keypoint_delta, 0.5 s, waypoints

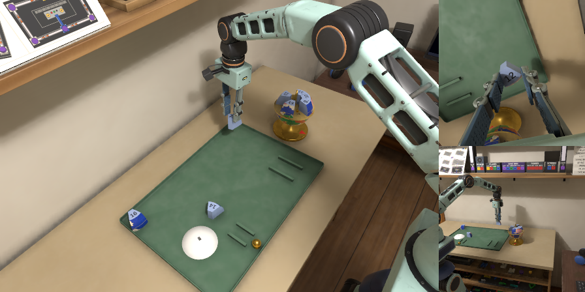R 21 632 769, -2 100 1, -67 -2 74, 34. Base. Camera 791, -2 72 70, 100 3 0

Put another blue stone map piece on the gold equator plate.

R613441569502501517495501482 B500500500
